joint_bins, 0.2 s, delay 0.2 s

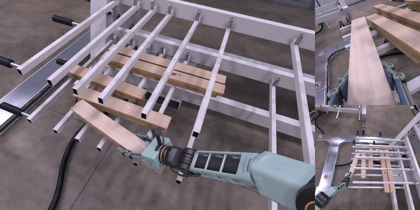R joints -52 48 5 96 142 26 21, 379 669 55, 21 83 -51, 97 -24 0, 64. Torso joints 20. Camera 27 466 744, 63 19 -75, 36 -93 7

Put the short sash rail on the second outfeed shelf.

147 106 146 142 89 122 151 100 128
